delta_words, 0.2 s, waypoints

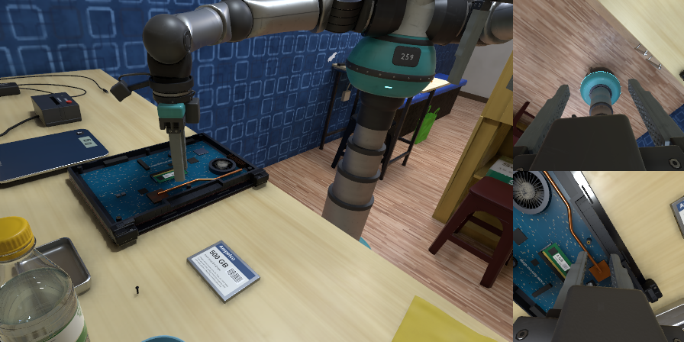R -111 320 510, 6 100 1, 7 0 -100, 30. L 353 94 472, 0 100 0, -100 0 5, 80. Camera 398, 5 52 85, 100 -10 0

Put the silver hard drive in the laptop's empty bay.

R right 11 near 21 cw 17 tipright 1 L down 1 tipaway 0
